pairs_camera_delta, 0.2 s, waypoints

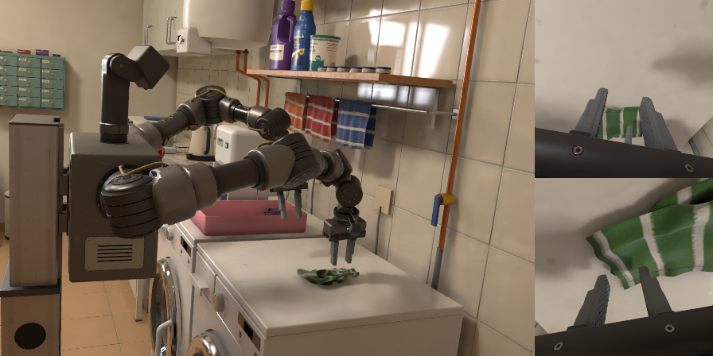R 208 230 1477, -5 94 33, -93 8 -36, 36. L 73 111 1593, 10 99 -1, 93 -9 36, 39. Base. Camera 1375, 8 -98 -18

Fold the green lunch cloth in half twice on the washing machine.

R: position x=+2 y=-21 z=-9 rotation rx=+2.8 ry=+0.1 rz=-1.7 grip=+6 | L: position x=+0 y=+0 z=-1 | base forward=+0 left=+0 turn_left=-0.1
